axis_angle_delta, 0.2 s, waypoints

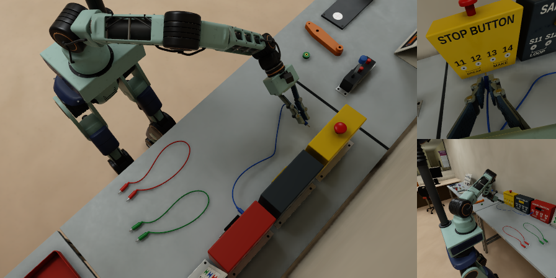R 645 376 80, 79 -8 -61, -9 -100 3, 12. Base. Camera 823 -237 1174, -30 28 -91, 73 69 -3

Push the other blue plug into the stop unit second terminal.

position: 2.4 0.9 -0.9; rotation: 0.18 0.02 0.98 3.2; gripper: 0.0
base: 0.0 0.0 0.0
